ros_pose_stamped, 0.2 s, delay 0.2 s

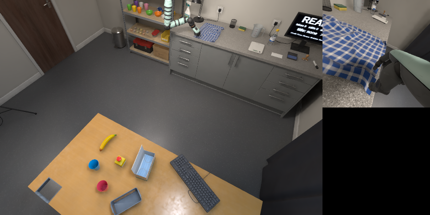R 347 178 98, -4 24 -97, 100 -5 -5, 23, tips 15 20 124, 23 73 126, 5 44 74, -11 40 66, -27 38 60. Base. Camera 1042 -2018 1442, -30 51 -80, 87 50 0
pose: {position: {x: 0.3472, y: 0.1784, z: 0.0979}, orientation: {x: -0.720, y: -0.682, z: -0.071, w: 0.102}}
gripper: {position: 0.0233}
thumb: {thumb_x: 0.0147, thumb_y: 0.0200, thumb_z: 0.1245}
index: {index_x: 0.0228, index_y: 0.0729, index_z: 0.1260}
middle: {middle_x: 0.0050, middle_y: 0.0437, middle_z: 0.0745}
ring: {ring_x: -0.0113, ring_y: 0.0400, ring_z: 0.0663}
little: {little_x: -0.0271, little_y: 0.0376, little_z: 0.0595}
base: {forward: 0.0000, left: 0.0000, turn_left: 0.000}

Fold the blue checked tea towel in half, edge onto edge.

pose: {position: {x: 0.3428, y: 0.1789, z: 0.0791}, orientation: {x: -0.721, y: -0.681, z: -0.073, w: 0.103}}
gripper: {position: 0.0234}
thumb: {thumb_x: 0.0153, thumb_y: 0.0196, thumb_z: 0.1240}
middle: {middle_x: 0.0050, middle_y: 0.0437, middle_z: 0.0750}
ring: {ring_x: -0.0113, ring_y: 0.0402, ring_z: 0.0668}
little: {little_x: -0.0271, little_y: 0.0377, little_z: 0.0596}
base: {forward: 0.0002, left: 0.0002, turn_left: 0.000}
